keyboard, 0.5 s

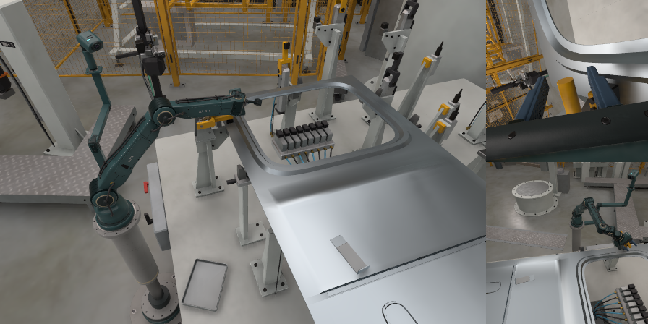R -36 712 1110, -3 63 77, 19 76 -62, 53. Camera 1237, -1 69 72, 100 1 0

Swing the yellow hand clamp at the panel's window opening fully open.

> x9
